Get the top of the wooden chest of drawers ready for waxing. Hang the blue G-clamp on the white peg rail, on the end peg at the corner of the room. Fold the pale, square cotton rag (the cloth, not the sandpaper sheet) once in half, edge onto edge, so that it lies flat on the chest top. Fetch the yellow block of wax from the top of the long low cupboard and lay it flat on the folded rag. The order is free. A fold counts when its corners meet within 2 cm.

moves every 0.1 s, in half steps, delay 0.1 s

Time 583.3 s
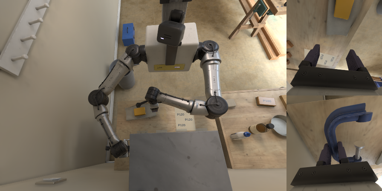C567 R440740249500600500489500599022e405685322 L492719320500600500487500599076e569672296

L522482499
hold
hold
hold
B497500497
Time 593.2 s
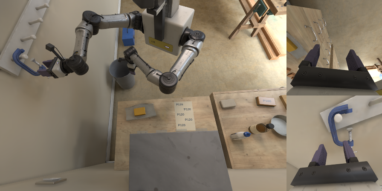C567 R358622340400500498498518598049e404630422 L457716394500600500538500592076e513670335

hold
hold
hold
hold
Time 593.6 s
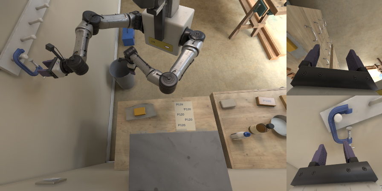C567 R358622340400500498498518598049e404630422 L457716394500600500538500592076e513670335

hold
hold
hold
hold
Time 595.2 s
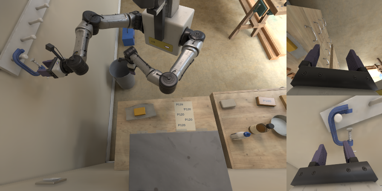C567 R358622340400500498498518598049e404630422 L457716394500600500538500592076e513670335

hold
hold
hold
hold
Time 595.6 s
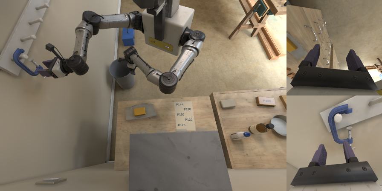C567 R358622340400500498498518598049e404630422 L457716394500600500538500592076e513670335

hold
hold
hold
hold
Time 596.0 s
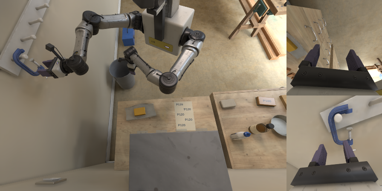C567 R358622340400500498498518598049e404630422 L457716394500600500538500592076e513670335

hold
hold
hold
hold
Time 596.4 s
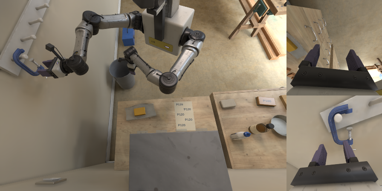C567 R358622340400500498498518598049e404630422 L457716394500600500538500592076e513670335

hold
hold
hold
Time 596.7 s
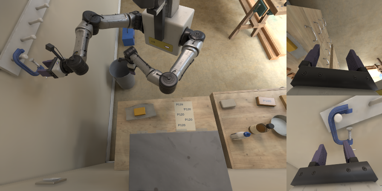C567 R358622340400500498498518598049e404630422 L457716394500600500538500592076e513670335

hold
hold
hold
hold
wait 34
done
